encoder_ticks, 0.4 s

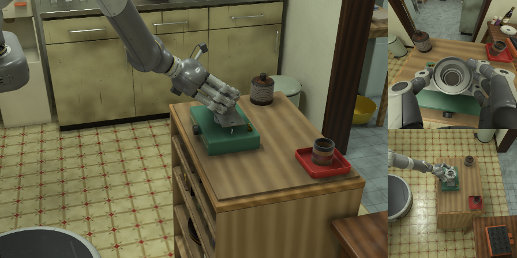R joints 59 52 39 121 6 -37 63, 685 -200 151, 81 -7 -58, -8 -100 0, 86, tips 0 -55 176, 30 40 178, 0 54 178, -30 41 178. Torso joints 834. Camera 64 -1343 803, 36 78 -51, 91 -42 0
2720,2638,2494,3425,2111,1628,2769,86,0,-55,176,30,40,178,0,54,178,-30,41,178,834

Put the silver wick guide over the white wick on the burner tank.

2718,2655,2489,3421,2107,1616,2768,72,0,-49,176,30,39,178,0,42,178,-30,40,178,834
